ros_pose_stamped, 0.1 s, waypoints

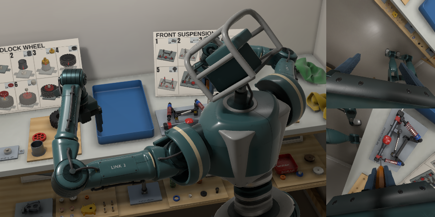R 426 -243 166, 0 0 -100, 97 23 0, 20. L 339 372 308, 0 0 -100, 0 -100 0, 110. Base. Camera -733 849 1213, 65 -49 -58, -61 -79 -3
right_pose: {position: {x: 0.4265, y: -0.2433, z: 0.1660}, orientation: {x: 0.622, y: 0.783, z: 0.002, w: 0.001}}
right_gripper: {position: 0.0200}
left_pose: {position: {x: 0.3388, y: 0.3720, z: 0.3080}, orientation: {x: 1.000, y: 0.001, z: 0.000, w: 0.001}}
left_gripper: {position: 0.1100}
base: {forward: 0.0000, left: 0.0000, turn_left: 0.000}

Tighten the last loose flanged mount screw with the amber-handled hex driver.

right_pose: {position: {x: 0.4253, y: -0.2447, z: 0.1654}, orientation: {x: 0.309, y: 0.951, z: 0.001, w: 0.002}}
right_gripper: {position: 0.0150}
left_pose: {position: {x: 0.3388, y: 0.3711, z: 0.3078}, orientation: {x: 1.000, y: 0.001, z: 0.000, w: 0.000}}
base: {forward: 0.0002, left: 0.0004, turn_left: 0.000}
